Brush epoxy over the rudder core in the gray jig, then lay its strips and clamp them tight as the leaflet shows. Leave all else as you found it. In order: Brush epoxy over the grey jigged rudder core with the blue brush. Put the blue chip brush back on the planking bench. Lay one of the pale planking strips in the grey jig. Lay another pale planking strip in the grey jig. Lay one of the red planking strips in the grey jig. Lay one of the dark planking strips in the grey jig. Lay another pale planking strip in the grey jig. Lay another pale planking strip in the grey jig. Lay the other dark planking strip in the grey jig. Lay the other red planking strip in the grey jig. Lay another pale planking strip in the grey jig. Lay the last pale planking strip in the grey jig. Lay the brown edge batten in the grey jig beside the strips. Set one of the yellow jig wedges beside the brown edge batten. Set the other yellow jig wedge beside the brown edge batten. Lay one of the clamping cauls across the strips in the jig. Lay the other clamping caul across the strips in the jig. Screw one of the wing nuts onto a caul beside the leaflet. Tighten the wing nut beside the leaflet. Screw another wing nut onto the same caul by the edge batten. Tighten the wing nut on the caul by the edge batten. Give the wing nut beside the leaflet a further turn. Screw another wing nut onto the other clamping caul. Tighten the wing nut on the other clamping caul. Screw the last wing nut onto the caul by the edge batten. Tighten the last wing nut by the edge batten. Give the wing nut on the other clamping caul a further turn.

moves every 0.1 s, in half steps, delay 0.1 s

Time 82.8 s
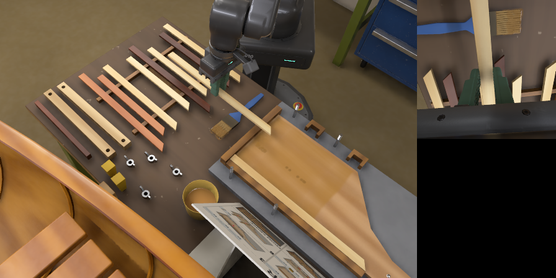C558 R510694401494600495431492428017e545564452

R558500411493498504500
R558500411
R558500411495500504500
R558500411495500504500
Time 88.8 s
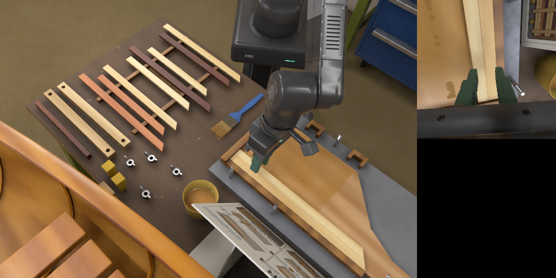C558 R525696357488598487432482429023e550575430

R413498568505500496500
R412498564505500496500
R410500563505500496500
R408500557505500496500
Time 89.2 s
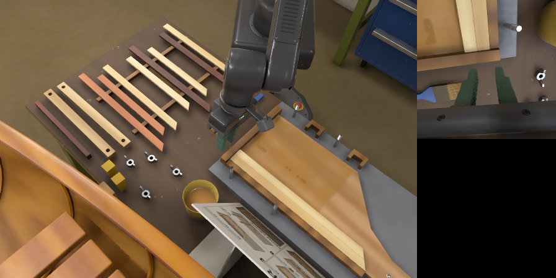C558 R506697371491599490432487428023e540573435

R405498554505500496500
R404498552505500496500
R403498548505500496500
R402500544505500496500
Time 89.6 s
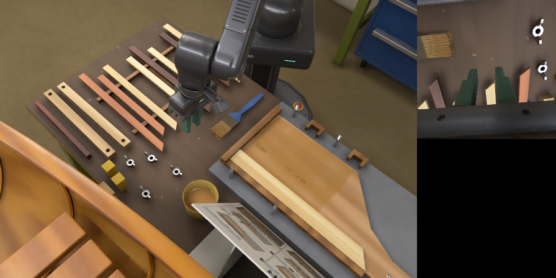C558 R485697382495600494432492427023e528574437

R400502543505500496500
R399502541505500496500
R401508540505500496500
R405514539505500496500
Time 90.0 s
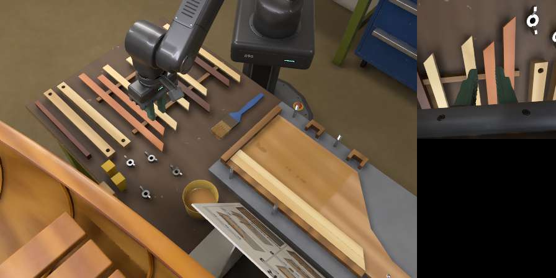C558 R463697391499600497432497427023e515578438

R412522535
R423526530502500499500
R446522523
R469516515
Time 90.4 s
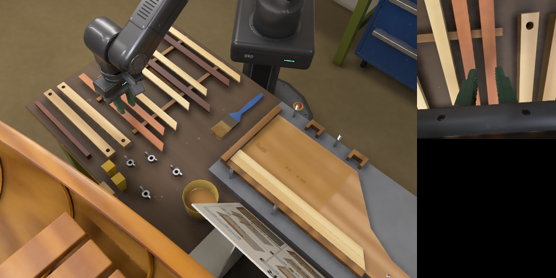C558 R444703398501600500432500427023e503585437

R488506508
R499502502
hold
hold
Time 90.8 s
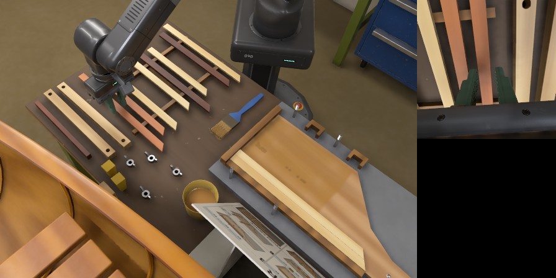C558 R441705399501600500432500427023e502586437

hold
hold
hold
R504496501
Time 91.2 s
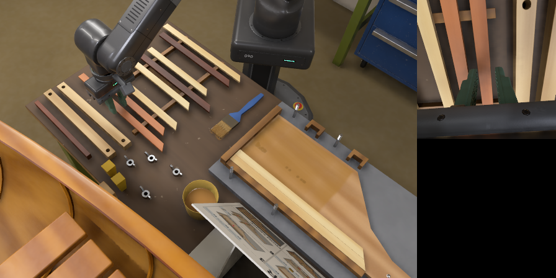C558 R441705399500600500432500427023e502586437

hold
hold
hold
R503508503
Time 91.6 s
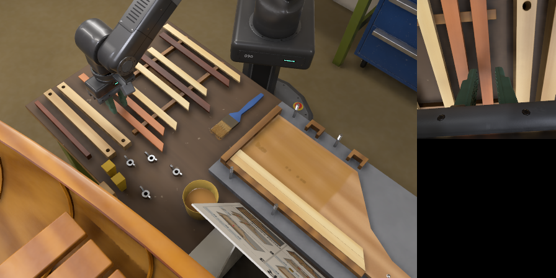C558 R442704399500600500432500427023e502586437

R503516503501502502500
R503518503
R502512501
R502506501
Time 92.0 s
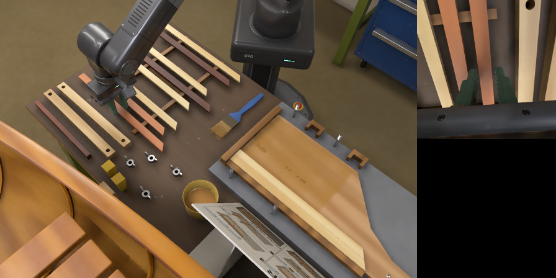C558 R442708399500600500431500428023e501587436

hold
hold
R502498501500500500476
hold
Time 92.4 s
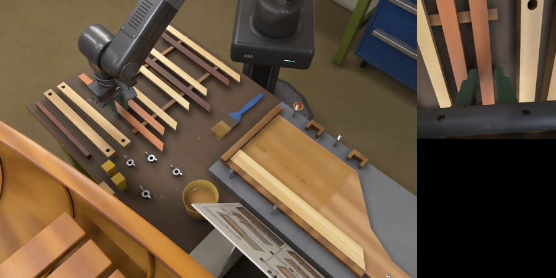C558 R442708399500600500431500428023e501587435

hold
hold
hold
hold
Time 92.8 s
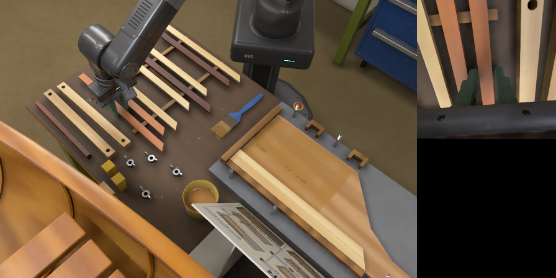C558 R442708399500600500431500428018e501588435

hold
hold
hold
hold
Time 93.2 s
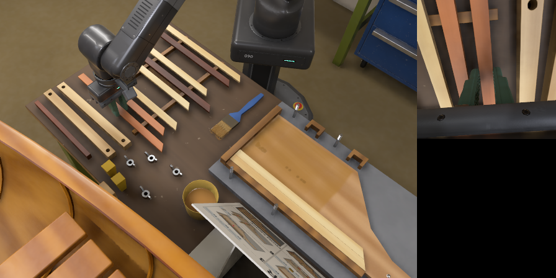C558 R442708399500600500431500428017e501588435

R513474496
R528446488
R546426479
R562424470499500502500
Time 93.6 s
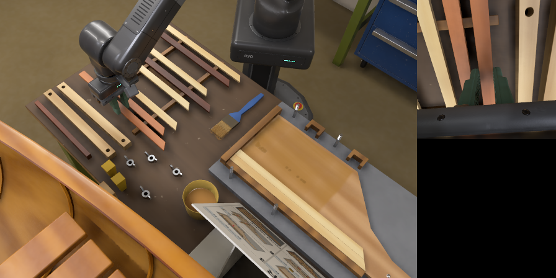C558 R446701397500600500431500428017e507582438

R579440461497500503500
R589462454495500504500
R594480451495500504500
R598492450495498504500
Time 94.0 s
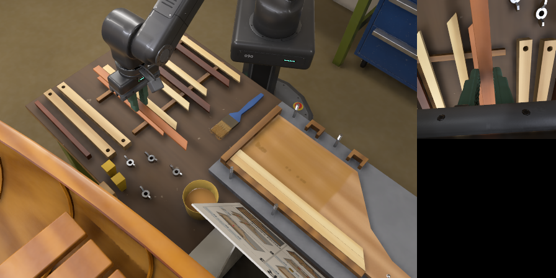C558 R463690388497600497431496428017e521575439

R600498449495500504500
R600498449495500504500
R598498450495500504500
R598498450495500504500
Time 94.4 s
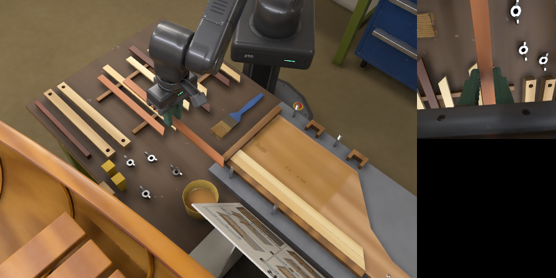C558 R485690377494600494431491428017e533572437

R598498450495500504500
R599498452495500504500
R598498450495498504500
R598498450495498504500
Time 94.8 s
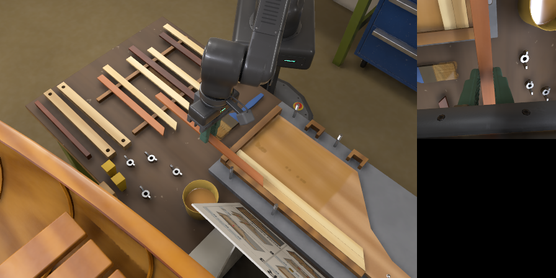C558 R506690365490599491432486428017e544572434

R598500450495500504500
R598498450494500502500
R598498450494500502500
R598500450495500504500
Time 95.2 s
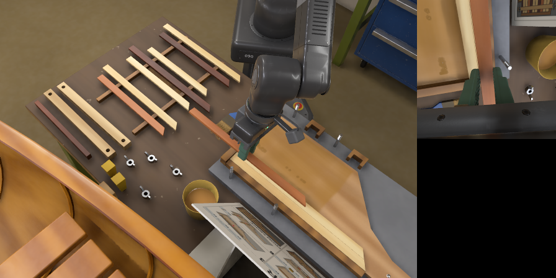C558 R527689354487598487432482428017e554574430

R596504450495500504500
R593512453497500503500
R582528458
R567540467498500501500
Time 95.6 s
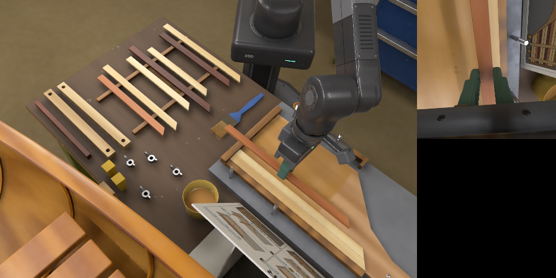C558 R548692343484598485433478429017e564579424

R542538478
R520528490
R508514498
hold
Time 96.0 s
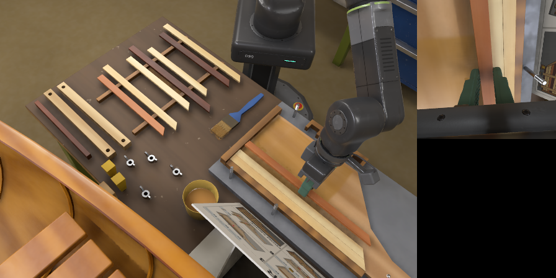C558 R557699338484597484433478429017e568584419

hold
hold
hold
hold
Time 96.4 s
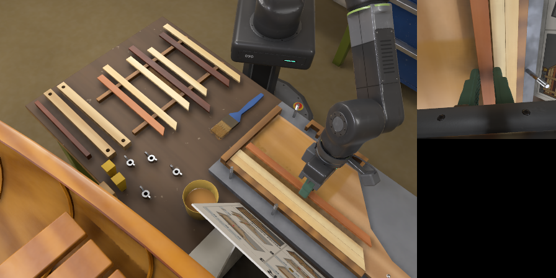C558 R557699338484597484433478429017e568584419

R497500503
R495500504
hold
hold
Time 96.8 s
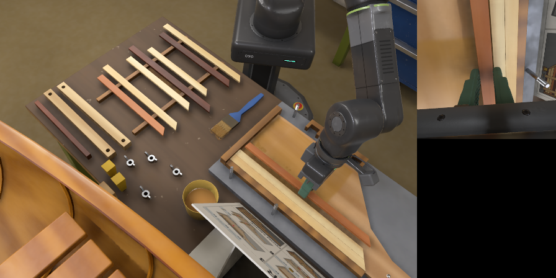C558 R556700339484597484433478429017e568584419

hold
R497508503
R493518504
R491518507
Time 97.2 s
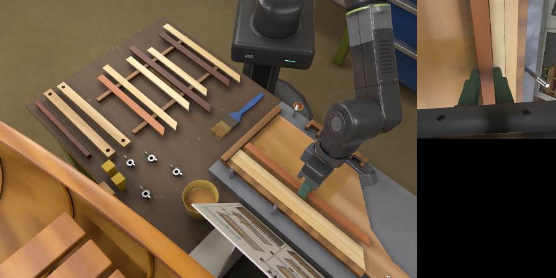C558 R556701339484598484433478429017e568584418

R493508506498500501515
R495502505498500501506
hold
R498498501
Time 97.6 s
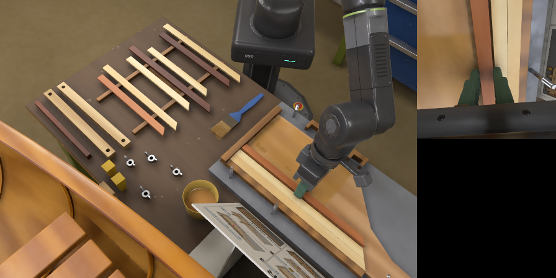C558 R555703340484597483433477430019e567584418

hold
R501500502
hold
R498500499
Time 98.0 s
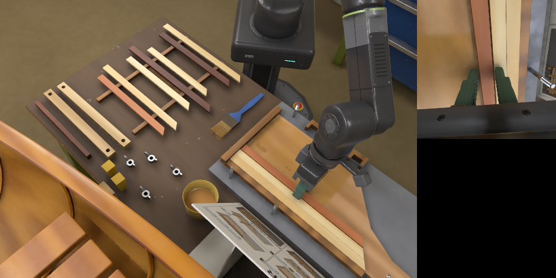C558 R554703339484597484433477430023e567585418

R495500497
R495500495
R495500495
R498500501500500500500
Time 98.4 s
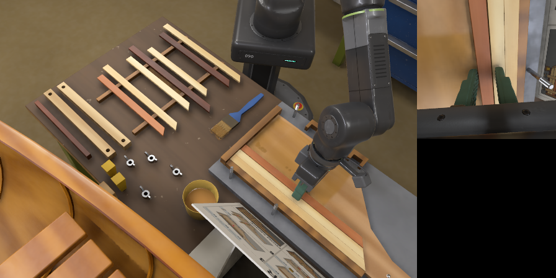C558 R554703339484597484433477429024e567585417

R502496508
R499482511
R493468512
R491468511
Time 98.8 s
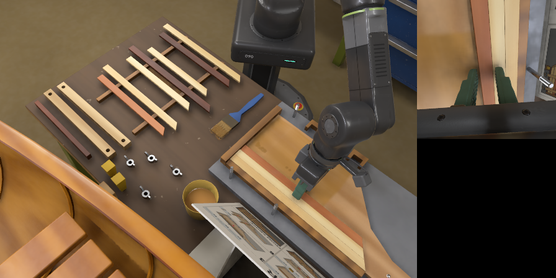C558 R554701340484597484433477429023e566583420

R492478508
R495488505
R499494502
hold
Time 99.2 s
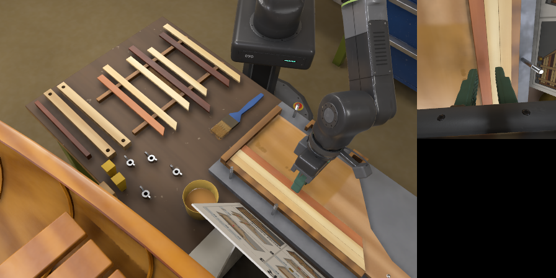C558 R552697341484597484433477429023e566581422

hold
R481500522
R462500542
R444498561501500498500
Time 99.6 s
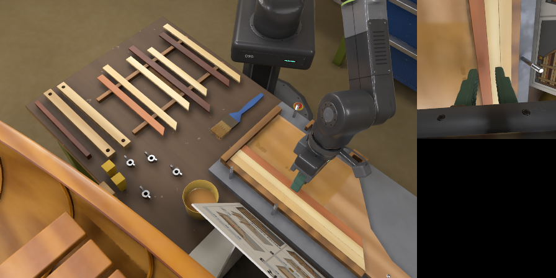C558 R550697344484597484433477429023e564579424

R435498572503500497500
R430498576503500497500
R430498578505500496500
R431498580505500495500
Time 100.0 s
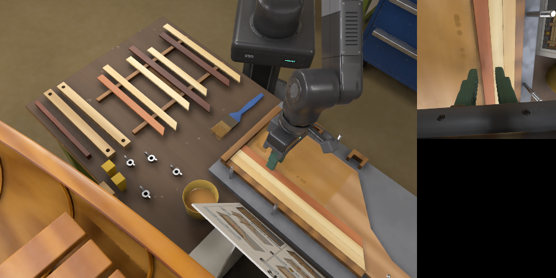C558 R536697359487598486432480429023e556573432

R430498578505500495500
R430500578505500496500
R432500577505500496500
R432498577505500496500
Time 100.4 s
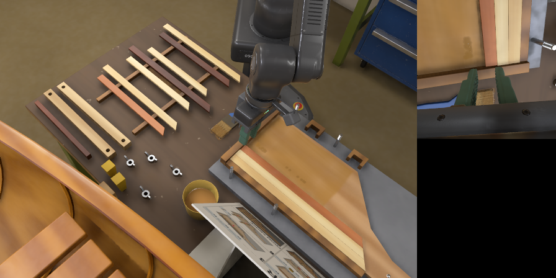C558 R521697376490599489432486428023e548569440

R430498578505500496500
R430500578507500496500
R432500577507500496500
R432498577505500496500
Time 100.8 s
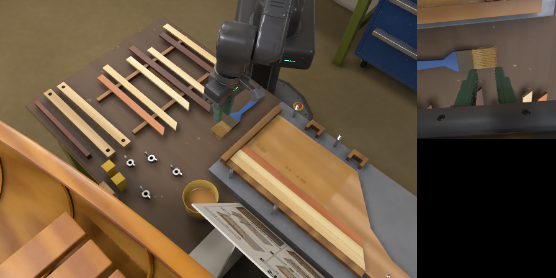C558 R505697392494600493432491428023e540567446

R433498579505500496500
R432500577505500496500
R432502575505500496500
R432508575505500496500
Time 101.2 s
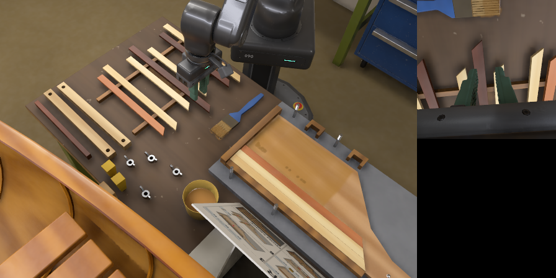C558 R490697409498600496432496427023e532566452

R436514574505500496500
R442522568506500498500
R450528558
R463526539
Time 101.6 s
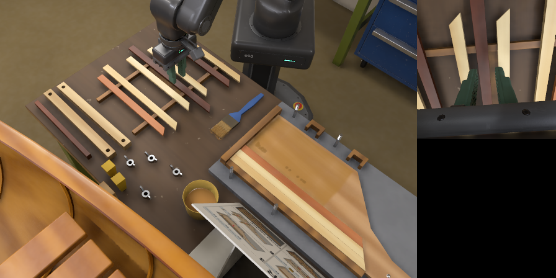C558 R477701424500600500431500427023e522568453

R478518525
R491508511
R499502504
hold
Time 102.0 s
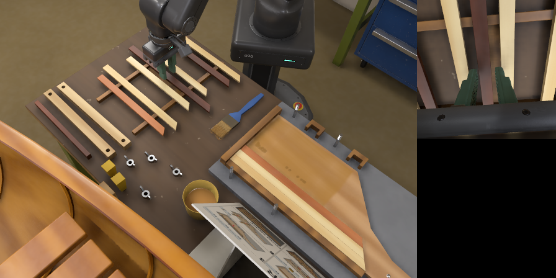C558 R472704429500600500431500427023e519569453

hold
hold
hold
R504498499
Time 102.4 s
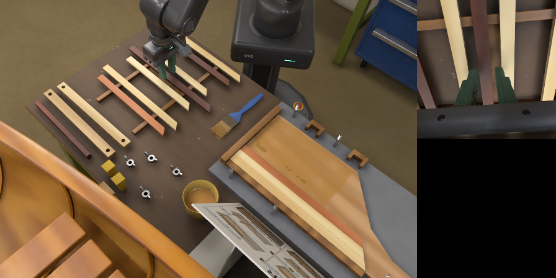C558 R472704429500600500431500427023e519569453

hold
hold
R502500501
hold
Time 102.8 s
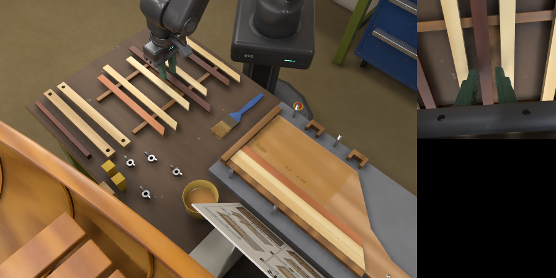C558 R472704429500600500431500427023e519569453

hold
R502506501
R505514503
R505518503
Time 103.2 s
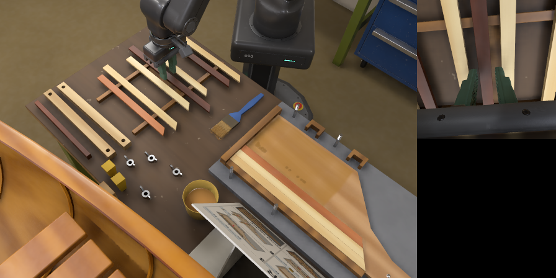C558 R473706429500600500431500427023e518570452

R502516501
hold
hold
R502498499500500500476
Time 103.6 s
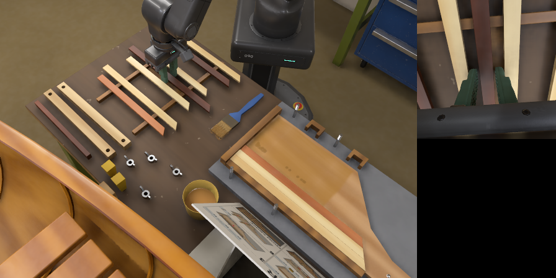C558 R473708429500600500431500427023e517571451

hold
hold
hold
hold
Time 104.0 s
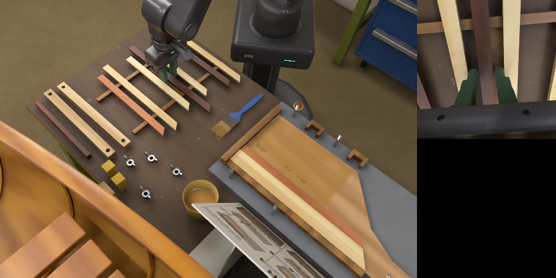C558 R473708429500600500431500427018e517571451

hold
hold
hold
R512476492
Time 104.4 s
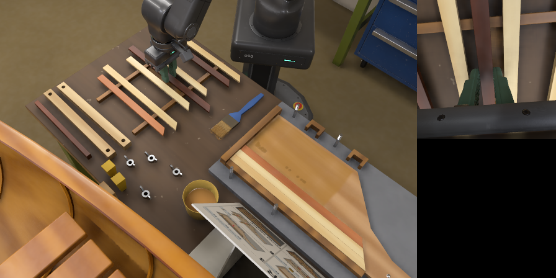C558 R473708429500600500431500427017e517571451

R525452478
R543440461499500502500
R559442444497500503500
R570460433495500504500
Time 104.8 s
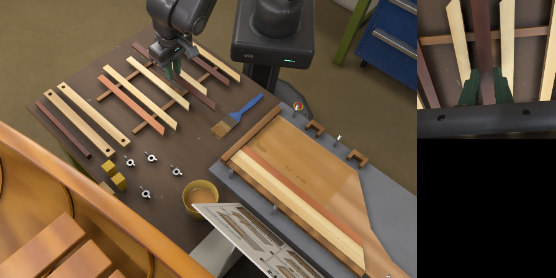C558 R479699422499600500431499427017e528566455

R575480427495500504500
R578492422495500504500
R578496422495500504500
R578500422492500502500
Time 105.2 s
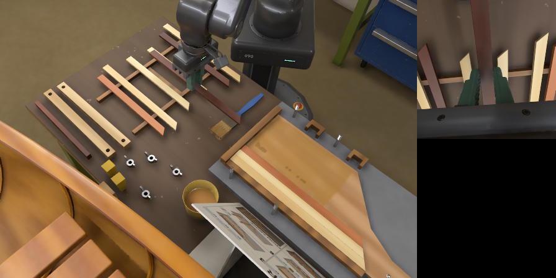C558 R496694406495600497431494427017e538565452

R578500422492500502500
R578500422495500504500
R578500424495500504500
R578500424495500504500
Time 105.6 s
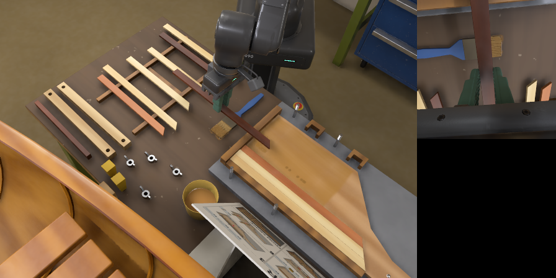C558 R513694389492599493432489428017e546566446

R578500424495500504500
R578500422493500504500
R576500423493500504500
R577500425495500504500
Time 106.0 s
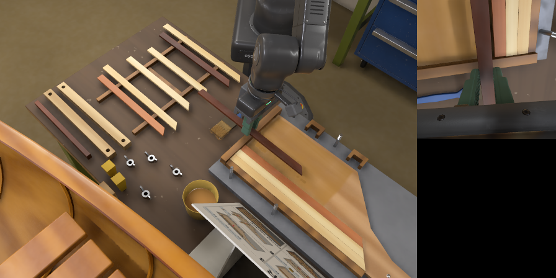C558 R530694372489599489432484429017e555569438

R576498423495498504500
R577500425495500504500
R575502425495500504500
R570508433494500502500
